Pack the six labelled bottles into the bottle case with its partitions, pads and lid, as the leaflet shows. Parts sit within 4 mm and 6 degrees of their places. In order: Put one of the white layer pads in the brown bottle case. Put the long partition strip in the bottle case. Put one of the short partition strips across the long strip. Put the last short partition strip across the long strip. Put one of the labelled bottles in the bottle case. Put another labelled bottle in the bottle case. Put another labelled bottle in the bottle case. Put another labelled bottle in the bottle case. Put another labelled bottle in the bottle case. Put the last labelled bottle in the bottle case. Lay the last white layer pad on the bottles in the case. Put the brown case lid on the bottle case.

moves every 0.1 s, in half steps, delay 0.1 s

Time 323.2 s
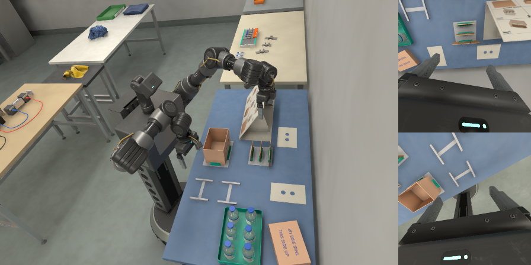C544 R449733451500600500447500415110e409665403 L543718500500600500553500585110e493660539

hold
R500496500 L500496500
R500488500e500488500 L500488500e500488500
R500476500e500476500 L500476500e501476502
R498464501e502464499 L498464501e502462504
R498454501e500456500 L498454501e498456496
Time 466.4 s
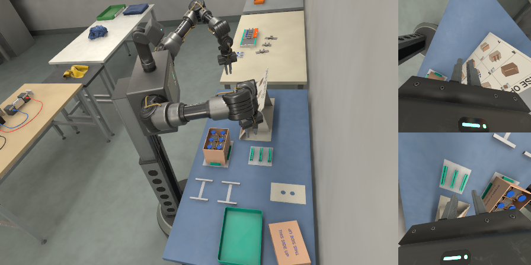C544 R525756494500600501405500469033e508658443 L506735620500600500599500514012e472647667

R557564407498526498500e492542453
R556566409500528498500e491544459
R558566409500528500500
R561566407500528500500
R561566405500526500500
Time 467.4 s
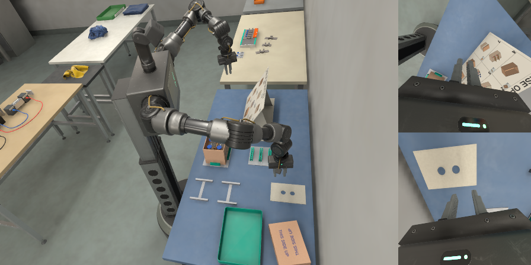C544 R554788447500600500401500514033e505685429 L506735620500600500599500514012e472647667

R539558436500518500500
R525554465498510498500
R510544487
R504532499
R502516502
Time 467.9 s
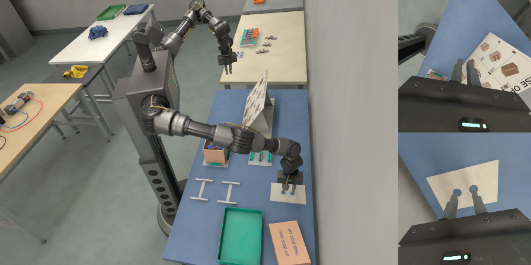C544 R559799437500600500403500523033e506696435 L506735620500600500599500514012e472647667

R500508502
hold
hold
hold
R498510502
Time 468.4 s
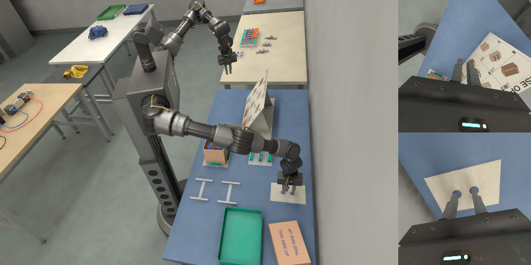C544 R559801438500600500403500523033e506698436 L506735620500600500599500514012e472647666

R498522502502502500500
R498530502
R500526500
R500514500
R498506500
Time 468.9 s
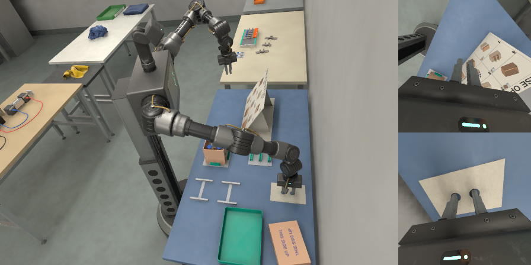C544 R559806438500600501403500524033e506703439 L506735620500600500599500514012e472647666

hold
hold
hold
R500502500500500500479
hold
hold
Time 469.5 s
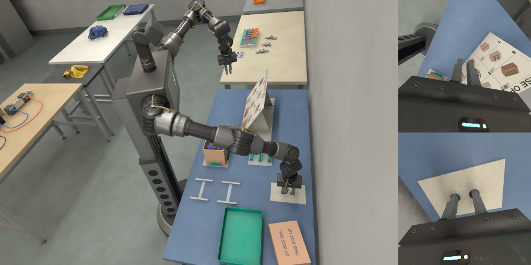C544 R559806438500600500403500524025e505703439 L506735620500600500599500514012e472647667

hold
hold
hold
R500502500500500500490
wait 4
R496476503
R489452511500498500500
R472434527500486500500
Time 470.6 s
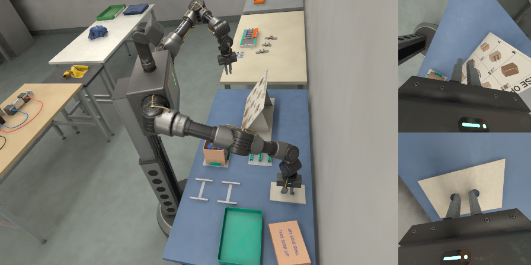C544 R558802439500600500403500523020e505698435 L506735620500600500599500514012e472647667

R447436548500470502500
R429442567500460502500
R419448578500454500500
R415454582500454500500
R413456581500452502500
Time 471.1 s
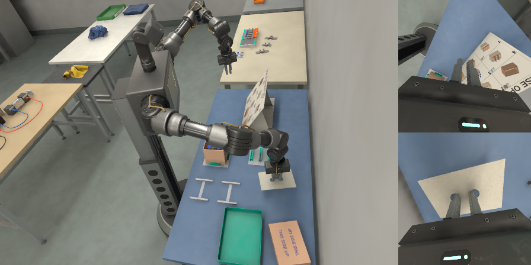C544 R545790452501600500400501497020e503686425 L506735620500600500599500514012e472647667

R412454583502452502500
R410452583502452502500
R412452583500454502500
R413454581500454502500
R412454583500452502500
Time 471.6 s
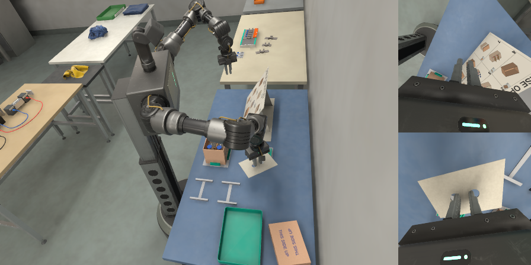C544 R523778473501600500410501457020e504675426 L506735620500600500599500514012e472647666

R413456581500452502500
R412456583500452502500
R413456581500454502500
R412458585500454502500e523466588
R412466587500452500500e523468604
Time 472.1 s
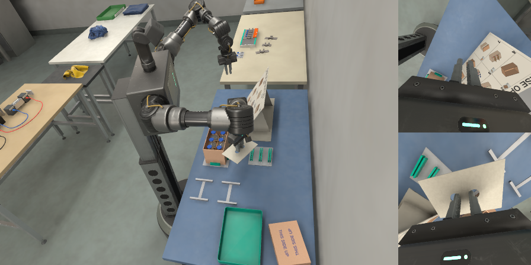C544 R503768492500600500433500426020e509668440 L506735620500600500599500514012e472647666

R410476589500452500500
R410484589500452500500
R408494585500454502500
R413500581500456502500
R431512562500466502500
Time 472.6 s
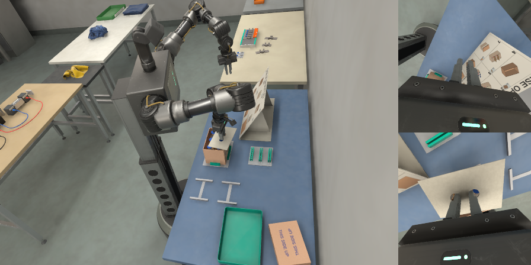C544 R482764513500600500465500406020e512665469 L506735620500600500599500514012e472647666

R454522544500476500500
R477530521
R491528507502496500500
R498518500
hold
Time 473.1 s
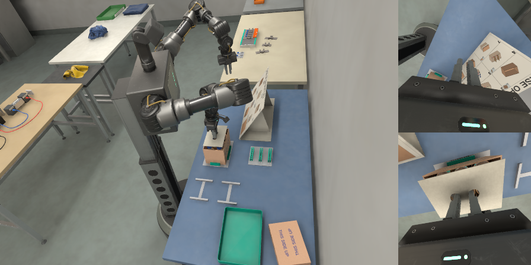C544 R476770519500600500476500403020e512671480 L506735620500600500599500514012e472647666

hold
hold
R497504496497500508500
R495510493496500514500
R497514494496500514500
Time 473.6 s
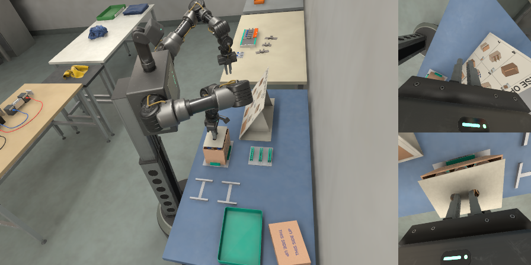C544 R475771518496600499476498403020e512673477 L506735620500600500599500514012e472647667

R499516496499500508500
R500512498499500504500
R500510502
R505506505
R509504507
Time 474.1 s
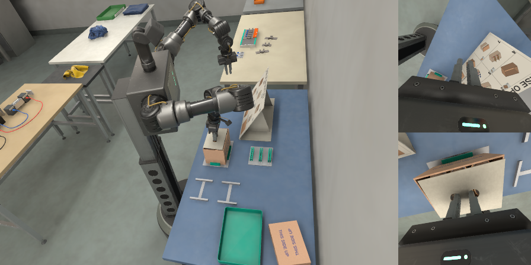C544 R475773518492600498476496403020e512676476 L506735620500600500599500514012e472647667

R509504505501500496500
R504508503503500492500
R502510500503500490500
R500510500503500490500
R500508500503500492500
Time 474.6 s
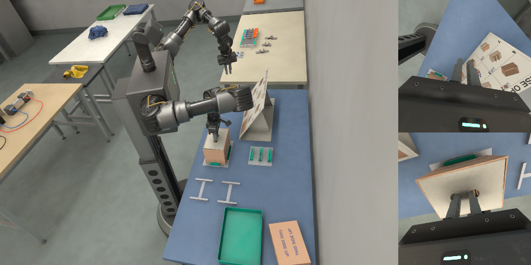C544 R476775518497600500475499403020e512677477 L506735620500600500599500514012e472647666

R498508498503500494500
hold
hold
hold
R500502500500500500514
R500502500500500500513
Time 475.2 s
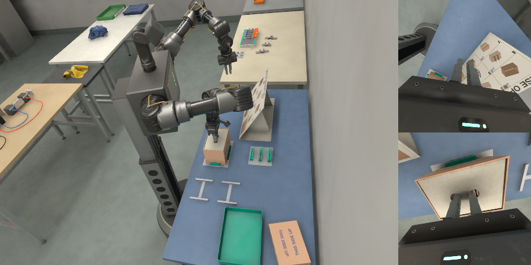C544 R476776518499600501475501403020e512678478 L506735620500600500599500514012e472647667

hold
hold
hold
hold
R498480498e499476504
R500462498e497456504
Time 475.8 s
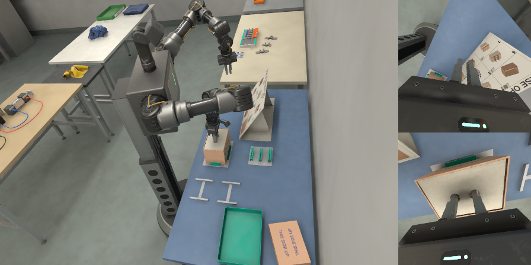C544 R476775518499600501475501403033e512677478 L506735620500600500599500514012e472647667

R500452500
R498460500
R500472500
hold
hold
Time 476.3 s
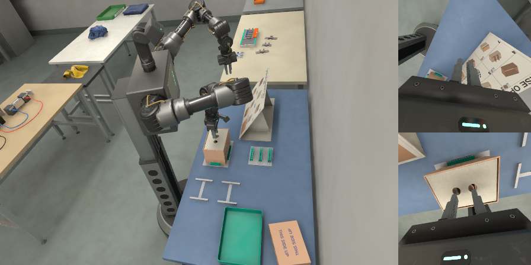C544 R476767518500600501475501403033e512669478 L506735620500600500599500514012e472647666

R500500500
hold
B500500497
B500500488
B500500475
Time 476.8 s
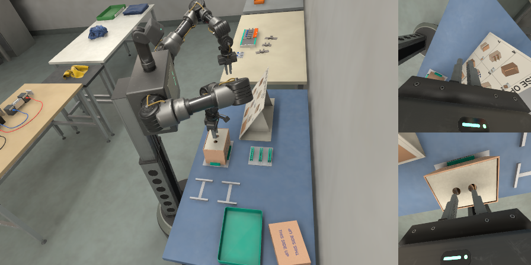C544 R476767518499600501475501403033e512669478 L507735619500600500599500514012e473647666

R500500496 L502500496 B500500461
B500500448
L502498494 B500500438
L500498494 B500500430
R498500498 B500500424
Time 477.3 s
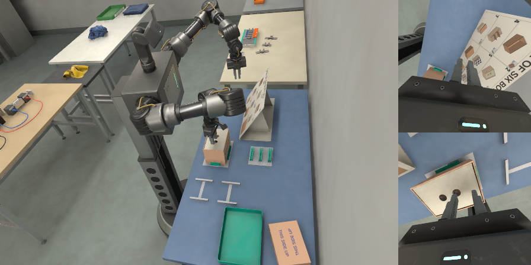C544 R473767505500600501459501409033e503669462 L520735600500600500600500497012e492647654

B500500420
B499500419
B499500421
B499500423
B500500430
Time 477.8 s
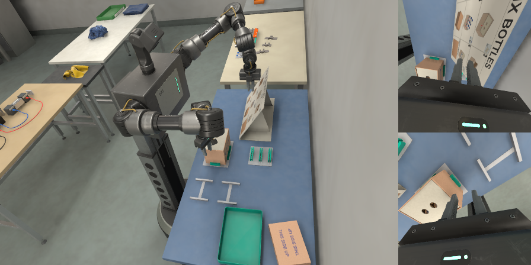C544 R462767486500600501435501424033e480669436 L535735563500600500595500469012e522647624

B500500438
B500500449
B499500461
L500500504 B499500473
B500500487
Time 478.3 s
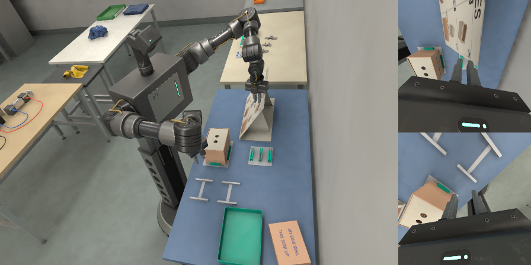C544 R452767474500600501422501438033e457669421 L538735536500600500587500451012e540647594

R502500503 L499500505 B507500497
B521500501
L504502500 B538500502
B549500505
R510504489 B552500505
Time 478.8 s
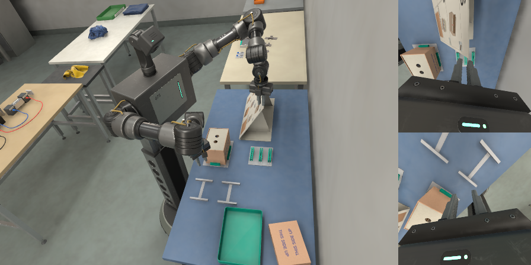C544 R461767467500600501421501439033e466669413 L548734528500600500587500450012e551647585

B547500504
B535500503
B518500504
B504500508
R487496510 B499500516
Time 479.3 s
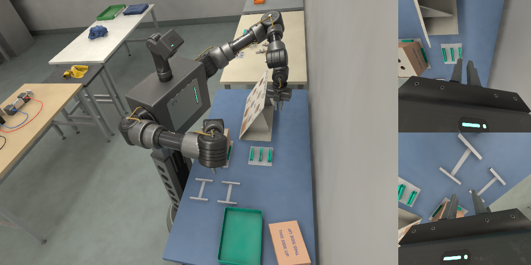C544 R476768457499600501422500438033e478669404 L562736519499600501587501451012e562647577

B499500528
L501500502 B500500542
R510504497 B500501554
B501500563
L500500504 B500500571
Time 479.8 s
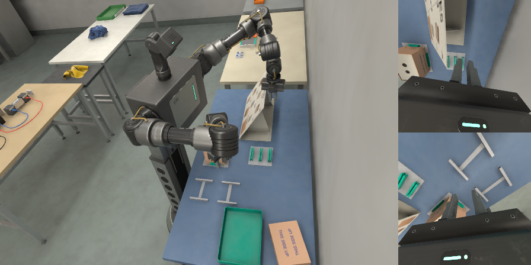C544 R484768467500600501433501426033e496669415 L558735542499600500594501466012e550647600

B500500578
L493498504 B500501581
R498498500 B500501582
B500500579
B500500575
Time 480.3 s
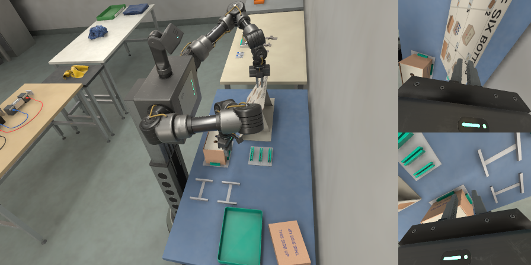C544 R494767486500600501456501410033e520669440 L544735580500600500600500493012e520647632

B501500567
B500500559
B500500547
L500498496 B500500535
L503498494 B501500521
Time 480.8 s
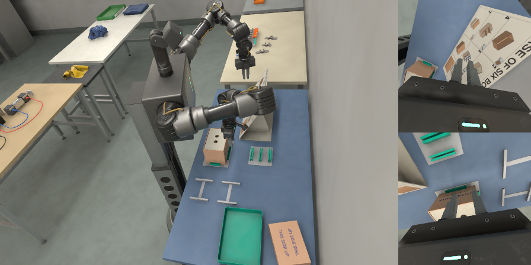C544 R497767501500600501474500403033e533669460 L529735602500600500599500513012e496647649

R502502496
hold
R501500496
hold
L500500500
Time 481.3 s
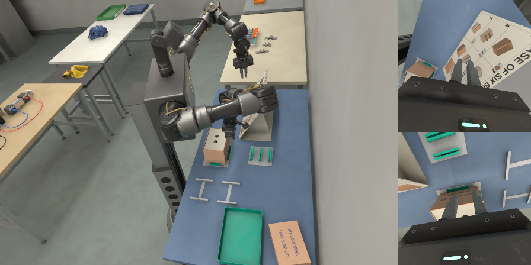C544 R498767502499600501476501403033e534669462 L528735603500600500599500514012e494647650

L500500500
hold
hold
hold
hold
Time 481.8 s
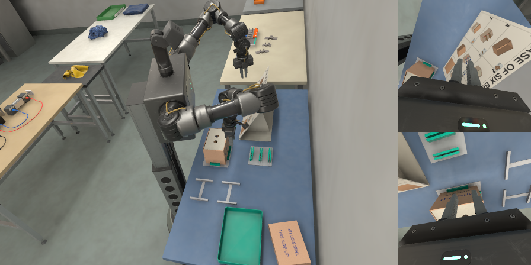C544 R498767502499600501475501403033e534669462 L528735603500600500599500514012e495647650

hold
R507502475500520500527
R515506447500542500500
R525510415500566500500
R529510399500578500500
R533510389500586500500
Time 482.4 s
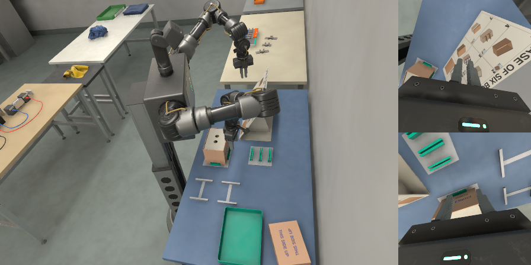C544 R501768491500600501448501414060e535670446 L528735603500600500599500514012e495647650

R535512388500590500500e482500360
R535514388500592500500
R534514392500590500500
R535512390498590502500
R533512389498588502500
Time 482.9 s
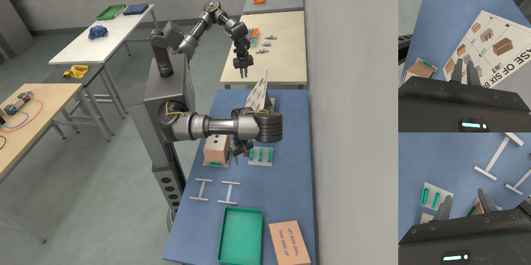C544 R509771465500600501404500471060e527671412 L528735603500600500599500514012e494647650

R535512388498590500500e429516366
R533514389500588500500e420522373
R533514389500588500500
R533512387498588500500
R533514387498588500500
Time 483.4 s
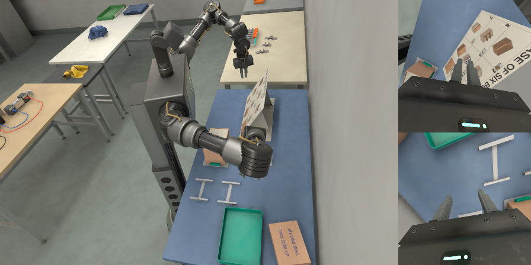C544 R516774441499600501407499536060e512674388 L528735603500600500599500514012e494647650

R535514388498590500500
R535514390498590500500
R535512390498590500500e432518447
R535512388498590500500e439518456
R535512388500588500500e448512465
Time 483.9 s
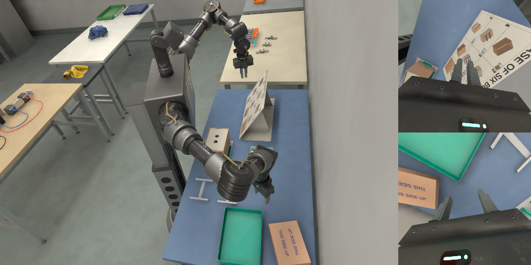C544 R524777415499600500455499589060e495677372 L528735603500600500599500514012e494647650

R537512390500588498500
R537510390498590498500
R535512390498588500500
R532512391498588500500
R534514392498588500500
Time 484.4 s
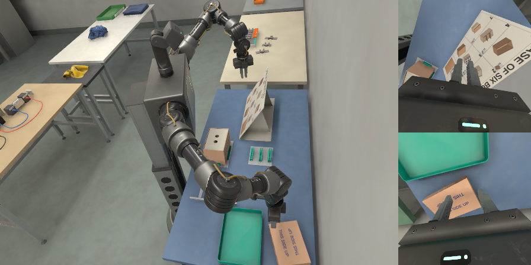C544 R533781386500600501534500594060e484680366 L528735603500600500599500514012e494647650

R534514392498590500500
R537514390500588500500
R535514390500588500500
R537514390498588500500e541522530
R534514396498586500500e554528537
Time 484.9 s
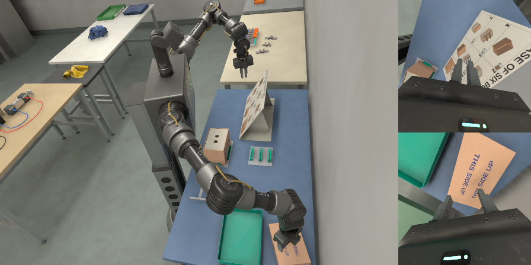C544 R540784362499600501584500554060e487684368 L528735603500600500599500514012e494647650

R527518415498568500500e555536543
R518524440498548500500
R510528469498526500500
R504528488
R500518498
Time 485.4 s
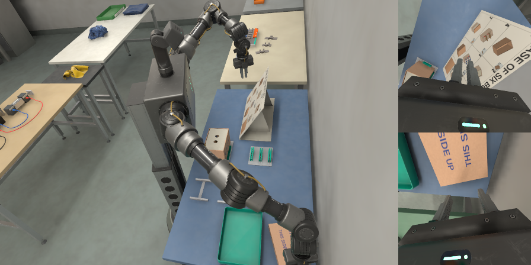C544 R545788344500600501600500506060e499692377 L529735603500600500599500514012e495647650

hold
hold
hold
R501518506
R501536508
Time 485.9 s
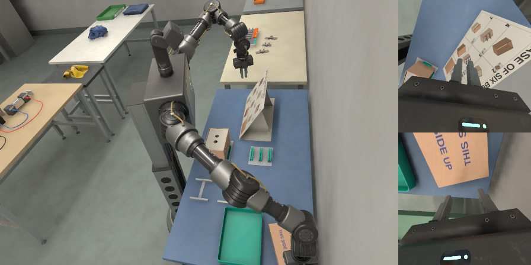C544 R545791344500600500600500505060e500694378 L528735603500600500599500514012e495647650

R501550508
R502548502
R500542502
R499536506
R498522512
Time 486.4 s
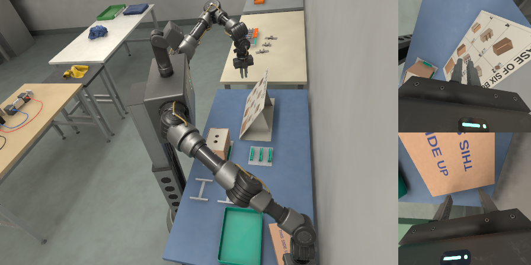C544 R545801345500600501600500505060e503703383 L529735603500600500599500514012e495647650

R498510518
R498500532498502500500
R496500544
R496500558500504500500
R496500564
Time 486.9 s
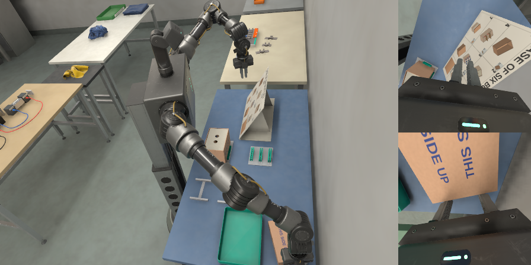C544 R545804352500600500600500504060e499702379 L528735603500600500599500514012e495647650

R497498568500506498500
R497496568
R495498566500506500500
R497500566
R497502566502506500500
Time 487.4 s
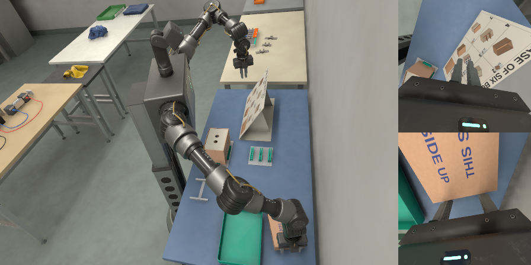C544 R544803369500600499600500500060e494699374 L528735603500600500599500514012e495647650

R499500566
R498500564502506500500
R499500566e511498508
R499500566500504500500
R501500567500504500500
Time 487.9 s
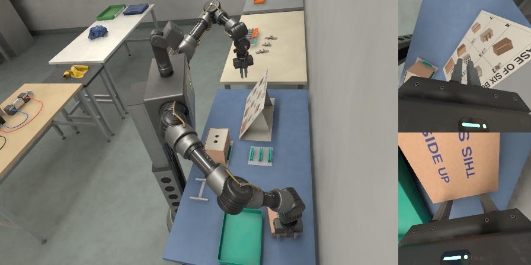C544 R544803383500600500600500496060e494699375 L528735603500600500599500514012e495647650

R499500566500506500500
R502500565500506500500
R501500567500506500500
R503500567
R504500565500504500500
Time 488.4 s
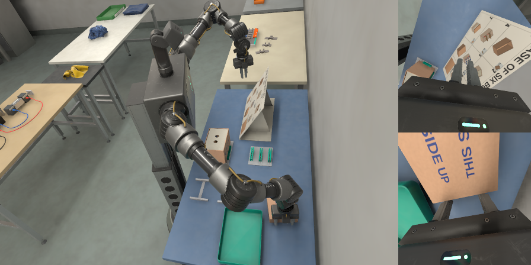C544 R545803399500600500600499492060e498700377 L528735603500600500599500514012e495647650

R506500565502504500500
R506500565500506500500
R506500565500506500500
R505500567500506500500
R504500565e530504532
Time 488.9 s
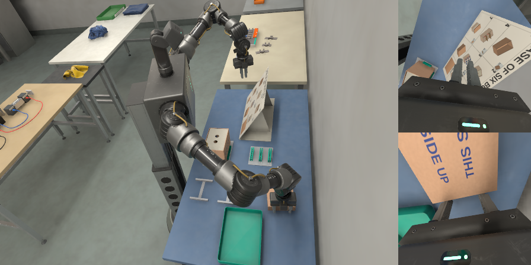C544 R546803414501600500599499488060e503703383 L528735603500600500599500514012e495647650

R506500563500504500500
R507498557500504500500
R502496533
R499488508
R499468494
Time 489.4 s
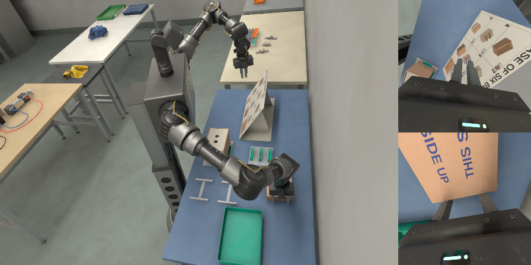C544 R547803426500600500599500485060e509704389 L529735603500600500599500514012e495647650

R499448494
R498438498
R500442500
R500464502
R500484500
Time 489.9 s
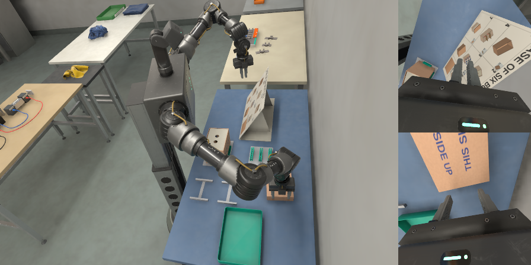C544 R547791425501600500599499485060e508698386 L528735603500600500599500514012e495647650

hold
hold
hold
R500472500e503476496
R502442500e507448493
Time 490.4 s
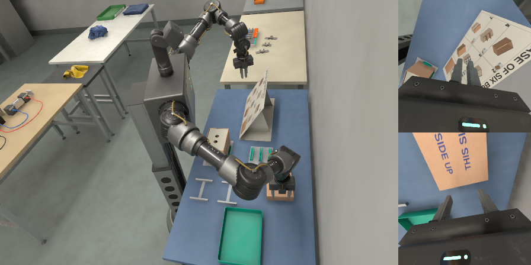C544 R547790425500600500599500485060e508697386 L528735603500600500599500514012e495647650

R502410500e507418491
R498404502e507406493
R498410502e504408497
R496430499e502426498 Le500502500
R500456498e500454500
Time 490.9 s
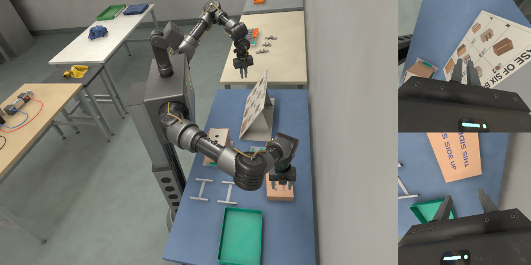C544 R547769425501600500599499485060e509677384 L528735603500600500599500514012e495647650

hold
hold
hold
hold
B500500496
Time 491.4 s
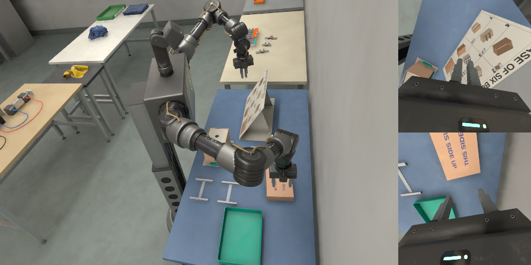C544 R547768425500600500599500485060e509675384 L529735603500600500599500514012e495647650

B500500484
B500500466
R498500496 B500500449
R497502494 L503498492 B500500437
B500500431
